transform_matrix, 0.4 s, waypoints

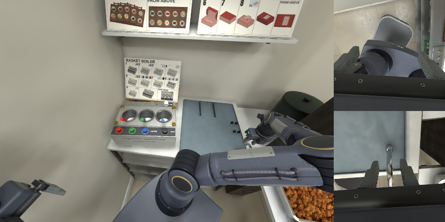R -102 -621 131, 5 -6 -100, -82 -58 0, 38. L 249 156 383, 0 0 -100, 34 -94 0, 110. Base. Head -47 48. Camera 23 -59 767, 46 -49 -74, -73 -68 0
right matrix: 0.575 -0.817 0.046 -0.102 -0.815 -0.577 -0.057 -0.621 0.073 -0.005 -0.997 0.131; gripper: 0.038
left matrix: 0.941 0.338 0.003 0.249 0.338 -0.941 -0.001 0.156 0.003 0.002 -1.000 0.383; gripper: 0.110
base: 0.000 0.000 0.000
head: -0.819 0.839

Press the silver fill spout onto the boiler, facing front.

right matrix: 0.575 -0.817 0.045 -0.100 -0.815 -0.577 -0.058 -0.620 0.073 -0.004 -0.997 0.092
left matrix: 0.941 0.338 0.003 0.249 0.338 -0.941 -0.001 0.156 0.002 0.002 -1.000 0.383
